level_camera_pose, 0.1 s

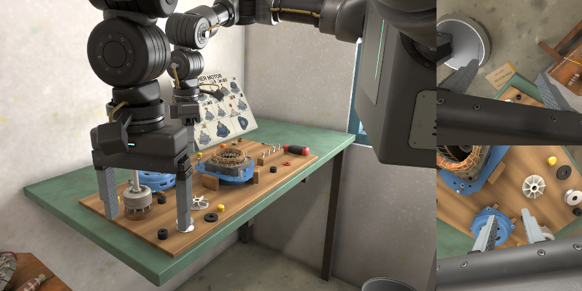R -82 275 822, 0 100 0, 26 0 -96, 40. L -98 226 385, 0 100 0, -96 0 28, 96. Base. Camera 430, 0 32 95, 100 1 0
R480569455500600500526500404040 L476556346500600500404500528096 B500500500

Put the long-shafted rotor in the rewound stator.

R469565446499600500526500404040
